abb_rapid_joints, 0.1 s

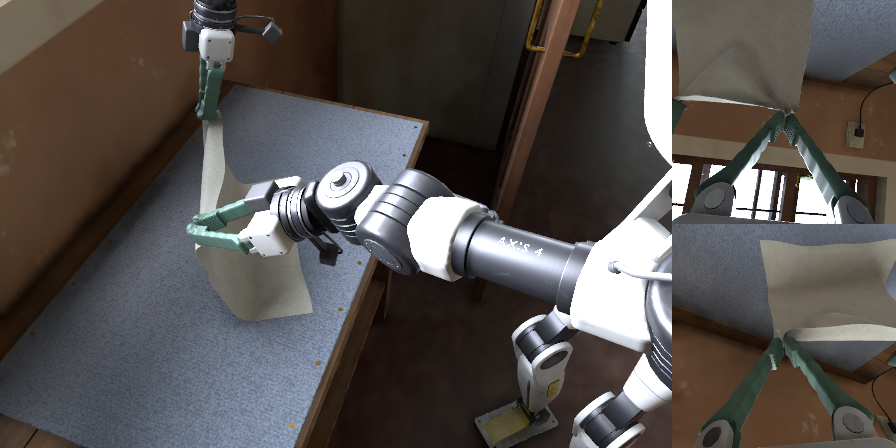R joints -41 130 29 88 -41 10 135, 612 -541 217, 24 -3 -97, 12 99 0, 1. L joints 87 -10 -94 57 -10 -29 82, 697 -272 220, 64 -60 -47, 69 73 0, 1. Torso joints 524. Camera 747 264 780, -29 -61 -74, -90 43 0
T_ROB_R: MoveAbsJ [-41.2,130.3,28.6,88.0,-40.9,9.6,134.9], vmax, fine, tool0;
T_ROB_R: g_MoveTo 1.5;
T_ROB_L: MoveAbsJ [86.8,-10.2,-93.7,57.1,-9.8,-28.5,81.9], vmax, fine, tool0;
T_ROB_L: g_MoveTo 1.1;
Set_torso [524.1];

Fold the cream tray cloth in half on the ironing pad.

T_ROB_R: MoveAbsJ [-44.9,130.7,29.0,86.1,-37.9,8.3,134.7], vmax, fine, tool0;
T_ROB_R: g_MoveTo 0.0;
T_ROB_L: MoveAbsJ [85.1,-12.0,-95.7,51.8,-6.8,-25.4,80.7], vmax, fine, tool0;
T_ROB_L: g_MoveTo 0.0;
